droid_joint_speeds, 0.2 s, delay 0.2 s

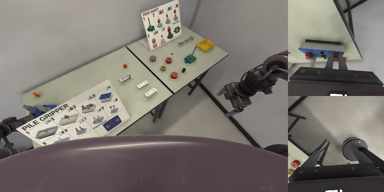R joints 122 88 -133 113 -79 -4 -156, 360 -420 193, 0 0 -100, -100 0 0, 110. L joints 46 82 -131 53 43 19 115, 343 707 56, 71 1 -71, -2 100 0, 15. Torso joints 850. Base. Camera 119 1 723, 48 -1 -88, -1 -100 0

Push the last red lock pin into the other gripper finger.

[0.00, -0.01, 0.00, 0.00, 0.00, 0.00, 0.00, 0.00, 0.04, -0.03, 0.02, -0.03, -0.07, 0.02, -0.01, 1.00, 0.000, 0.000, 0.000, 0.00]
